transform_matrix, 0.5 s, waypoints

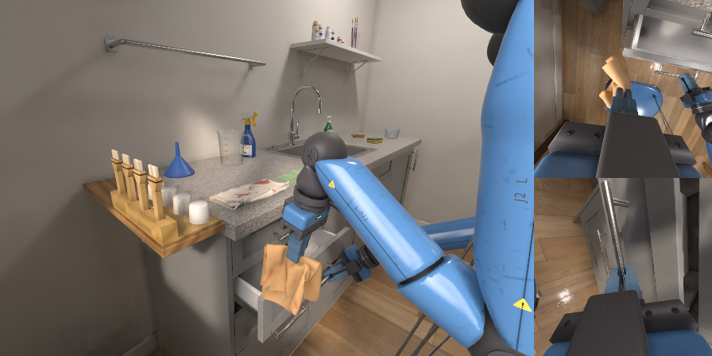R 381 -86 652, 67 29 -68, 71 1 70, 12. L 335 184 892, 21 0 -98, 2 -100 0, 3. Base. Camera 78 554 1199, 64 -70 -31, -73 -68 1
right matrix: -0.207 0.713 0.670 0.381 0.957 0.006 0.290 -0.086 0.203 0.701 -0.684 0.652; gripper: 0.012
left matrix: 0.978 0.018 0.208 0.335 0.017 -1.000 0.004 0.184 0.208 -0.001 -0.978 0.892; gripper: 0.003
base: 0.000 0.000 0.000

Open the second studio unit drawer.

right matrix: -0.199 0.722 0.662 0.374 0.958 0.001 0.287 -0.087 0.207 0.691 -0.692 0.649; gripper: 0.000
left matrix: 0.979 0.017 0.202 0.335 0.017 -1.000 0.002 0.185 0.202 0.002 -0.979 0.891; gripper: 0.000
